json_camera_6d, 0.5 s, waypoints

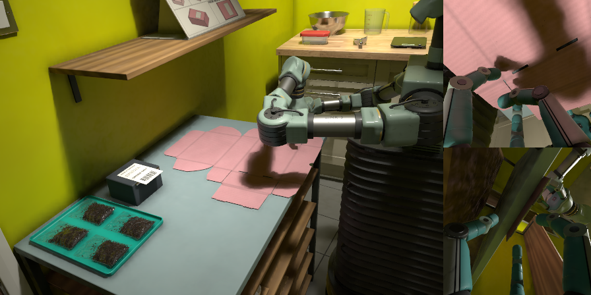R 289 -103 1443, -48 37 -80, -4 -92 -40, 66, tips 0 -41 147, 35 21 147, -35 20 147. L 261 -44 1253, 8 88 47, -88 -16 45, 48, tips 0 -21 118, 31 -19 146, -33 -19 148. Base. Camera 1413, -8 -88 -48
{"right": {"position": [0.289, -0.103, 1.443], "rotation": [0.876, 0.162, -0.454, -0.039, -0.915, -0.401], "gripper": 0.066, "thumb": [0.000, -0.041, 0.147], "index": [0.035, 0.021, 0.147], "middle": [-0.035, 0.020, 0.147]}, "left": {"position": [0.261, -0.044, 1.253], "rotation": [-0.469, 0.450, -0.760, -0.879, -0.158, 0.449], "gripper": 0.048, "thumb": [0.000, -0.021, 0.118], "index": [0.031, -0.019, 0.146], "middle": [-0.033, -0.019, 0.148]}, "base": [0.000, 0.000, 0.000]}

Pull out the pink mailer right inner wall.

{"right": {"position": [0.296, -0.101, 1.421], "rotation": [0.876, 0.162, -0.455, -0.081, -0.880, -0.468], "gripper": 0.066, "thumb": [0.000, -0.041, 0.147], "index": [0.036, 0.021, 0.147], "middle": [-0.036, 0.021, 0.147]}, "left": {"position": [0.261, -0.044, 1.253], "rotation": [-0.469, 0.452, -0.759, -0.880, -0.158, 0.449], "gripper": 0.048, "thumb": [0.000, -0.021, 0.117], "index": [0.031, -0.019, 0.146], "middle": [-0.034, -0.019, 0.148]}, "base": [0.000, 0.000, 0.000]}
